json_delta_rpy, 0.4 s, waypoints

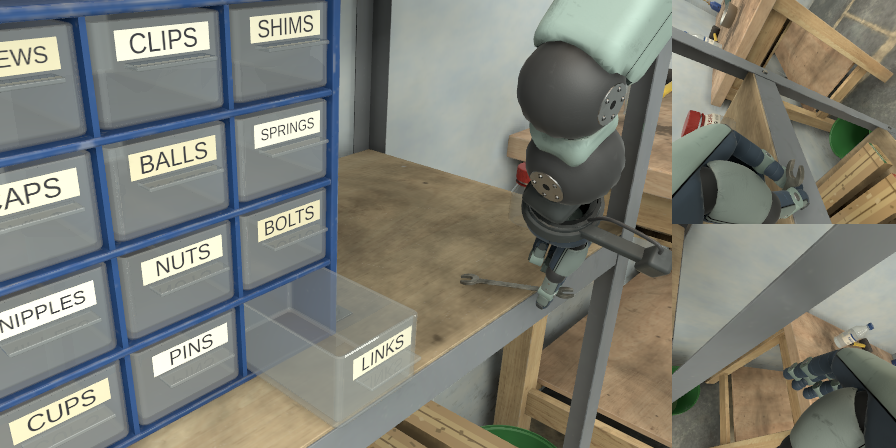R 529 93 222, 0 0 -100, 100 0 0, 81, tips 13 -10 103, 18 89 104, 3 90 105, -11 90 102. L 375 309 7, 11 18 -98, -85 52 -1, 0, tips 13 -36 104, 14 -45 105, 6 -38 54, -8 -35 49. Camera -204 522 339, 91 -1 -40, 0 -100 1

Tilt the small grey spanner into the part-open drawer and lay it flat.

{"right": {"position": {"x": -0.3, "y": -0.1, "z": 0.2}, "rotation": {"roll": 0.1, "pitch": -0.1, "yaw": 0.0}}, "left": {"position": {"x": -1.8, "y": 2.5, "z": 43.7}, "rotation": {"roll": 0.2, "pitch": -0.2, "yaw": -1.8}, "thumb": {"thumb_x": 1.0, "thumb_y": -6.2, "thumb_z": -2.1}, "index": {"index_x": 1.0, "index_y": 5.3, "index_z": -2.0}, "middle": {"middle_x": 0.0, "middle_y": 0.0, "middle_z": -0.2}, "ring": {"ring_x": 0.0, "ring_y": -0.1, "ring_z": -0.1}}}
